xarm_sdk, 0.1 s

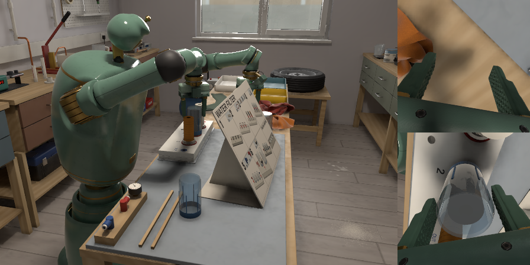R 400 74 138, 0 0 -100, 88 48 0, 67. L 592 306 123, 0 0 -100, -87 -49 0, 68. Base. Camera 707 -1131 539, -22 91 -36, 97 23 0
right.set_servo_cartesian([400.4, 74.3, 137.8, -179.9, 0.0, 118.4])
right.set_gripper_position(519)
left.set_servo_cartesian([591.8, 306.3, 122.7, 179.8, 0.1, -60.8])
left.set_gripper_position(522)
base.move(0.0, 0.0, 0.0)

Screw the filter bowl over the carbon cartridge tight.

right.set_servo_cartesian([401.0, 74.5, 138.2, -179.8, 0.0, 147.4])
left.set_servo_cartesian([591.8, 306.4, 122.8, 179.8, 0.1, -60.8])
base.move(0.0, 0.2, 0.0)
